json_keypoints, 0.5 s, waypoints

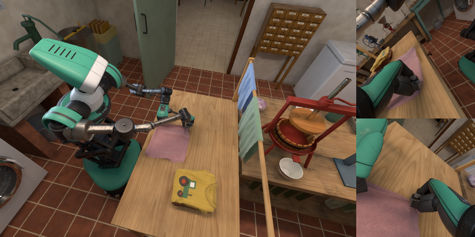R 636 124 829, -2 -11 -99, 17 98 -11, 0, tips 16 38 126, 23 50 126, 3 47 126, -13 47 122, -28 49 110. L 465 108 830, 1 -14 -99, -3 99 -14, 0, tips 12 -37 125, 19 -49 125, 4 -46 125, -13 -46 122, -27 -49 109. Base. Camera 703 -578 1732, -11 64 -76, 97 22 5
{"right": {"points": [638.0, 137.5, 948.3, 633.9, 114.2, 830.2, 637.3, 133.8, 827.9], "thumb": [16.1, 38.3, 125.8], "index": [23.5, 50.0, 125.6], "middle": [2.8, 46.7, 125.8], "ring": [-12.8, 46.6, 121.5], "little": [-28.0, 49.1, 109.6]}, "left": {"points": [464.6, 124.5, 948.9, 465.0, 117.9, 828.7, 465.7, 98.1, 831.5], "thumb": [12.0, -37.4, 124.7], "index": [18.7, -49.3, 125.2], "middle": [4.2, -45.8, 124.8], "ring": [-12.8, -46.5, 121.8], "little": [-27.4, -48.8, 109.2]}, "base": [0.0, 0.0, 0.000]}

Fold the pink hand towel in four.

{"right": {"points": [636.4, 110.4, 989.0, 633.0, 91.3, 870.1, 636.0, 111.0, 868.6], "thumb": [18.6, 74.9, 108.1], "index": [19.2, 33.1, 117.4], "middle": [4.5, 37.7, 120.6], "little": [-27.9, 49.9, 109.6]}, "left": {"points": [462.7, 97.8, 988.5, 462.4, 96.7, 868.0, 462.9, 76.3, 870.0], "thumb": [18.9, -70.8, 109.1], "index": [18.4, -31.1, 116.2], "middle": [5.2, -38.6, 120.1], "ring": [-12.8, -46.4, 121.8], "little": [-27.0, -48.6, 109.1]}, "base": [-0.2, 0.0, 0.000]}
